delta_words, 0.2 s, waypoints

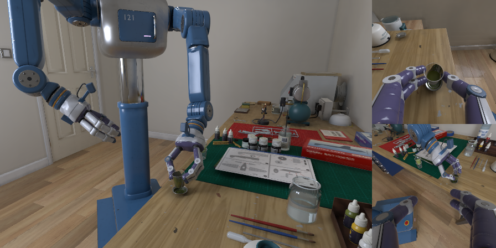R -211 184 602, 76 62 20, 25 0 -97, 64, tips 0 -41 145, 12 40 146, -12 40 146. L -17 296 545, -28 63 -73, -90 9 42, 26, tips 0 22 145, 12 -23 146, -12 -20 145. Camera 1086, 0 26 97, 100 0 0

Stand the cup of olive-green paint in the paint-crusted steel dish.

R right 0 open 1t500500500i500500500m500500500 L down 12 away 1 tipright 1 close 15t500490497i500510497m500506498
